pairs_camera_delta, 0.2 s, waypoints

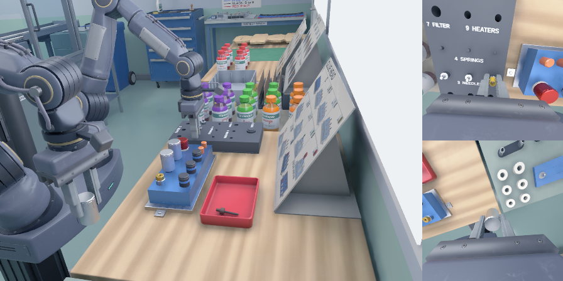R -224 113 614, 6 90 44, -47 41 -78, 33. L -50 -24 1113, 7 90 44, -22 44 -87, 15. Base. Camera 475, -7 -90 -44

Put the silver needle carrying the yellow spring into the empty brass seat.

R: position x=+0 y=+0 z=+0 rotation rx=+0.1 ry=+0.0 rz=+0.0 grip=-32 | L: position x=-1 y=-4 z=-2 rotation rx=-0.1 ry=+0.1 rz=-0.1 grip=-4 | base forward=+0 left=+0 turn_left=+0.0
